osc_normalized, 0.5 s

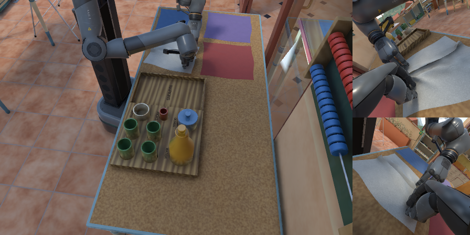R 427 -101 16, 0 0 -100, -25 97 0, 4, tips 17 38 123, 25 58 125, 6 57 124, -13 40 67. L 402 23 18, 0 -1 -100, -26 97 -1, 7, tips 17 -37 124, 25 -62 126, 6 -57 124, -13 -41 66. Base. Camera 737 -952 836, -22 54 -81, 92 39 0

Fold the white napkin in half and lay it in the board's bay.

[0.011, -0.028, -0.005, 0.000, 0.000, 0.000, 0.90, 0.000, -0.006, 0.003, 0.000, 0.000, 0.000, 0.000, 0.000, 0.000, 0.000, 0.000, 0.000, -0.028, 0.095, -0.005, 0.000, 0.000, 0.000, 0.95, 0.000, 0.001, -0.006, -0.002, 0.024, -0.007, 0.000, 0.000, 0.000, 0.000, 0.000, 0.000, 0.000, 0.000, 0.000]
